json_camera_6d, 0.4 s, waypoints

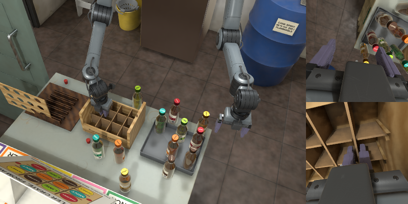R -248 55 1450, -3 54 84, -92 -33 19, 15. L 309 116 1150, -6 60 80, -98 -18 6, 94. Base. Camera 2134, 6 -60 -80
{"right": {"position": [-0.248, 0.055, 1.450], "rotation": [-0.381, 0.771, -0.510, -0.924, -0.333, 0.186], "gripper": 0.015}, "left": {"position": [0.309, 0.116, 1.150], "rotation": [-0.177, 0.782, -0.598, -0.982, -0.178, 0.058], "gripper": 0.094}, "base": [0.000, 0.000, 0.000]}

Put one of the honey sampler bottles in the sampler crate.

{"right": {"position": [-0.242, -0.038, 1.332], "rotation": [-0.340, 0.503, -0.795, -0.925, -0.333, 0.185], "gripper": 0.015}, "left": {"position": [0.309, 0.116, 1.150], "rotation": [-0.177, 0.782, -0.598, -0.982, -0.178, 0.058], "gripper": 0.094}, "base": [0.000, 0.000, 0.000]}
